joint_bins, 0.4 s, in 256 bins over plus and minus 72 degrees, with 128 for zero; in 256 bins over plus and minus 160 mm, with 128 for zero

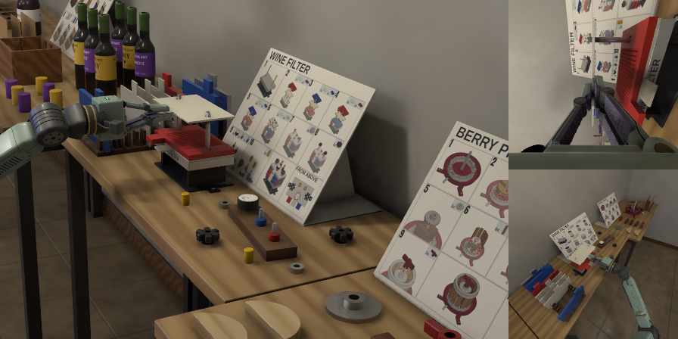R joints 107 37 -76 125 -89 46 54, 717 -156 158, 89 46 0, 0 0 -100, 3. Torso joints 591. Base. Camera 876 -1866 655, 3 94 -34, 100 -2 3

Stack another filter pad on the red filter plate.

130 126 126 127 128 129 125 0 128 128 128 128
